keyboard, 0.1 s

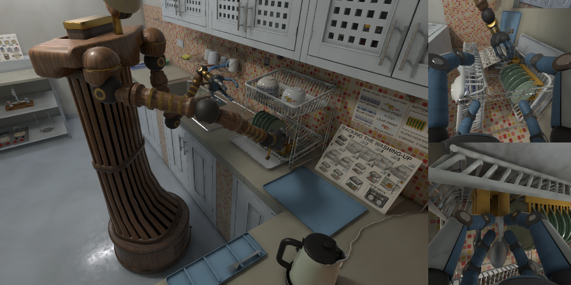R 402 861 1357, 47 49 73, -40 -62 68, 30, tips 0 -25 179, 24 0 179, 0 25 179, -24 0 179. L 90 659 1616, 62 32 -72, -72 59 -36, 130, tips 0 75 179, 74 0 179, 0 -75 179, -74 0 179. Base. Camera 980, 0 54 84, 100 0 0

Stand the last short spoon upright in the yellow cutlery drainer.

R> a1 w1
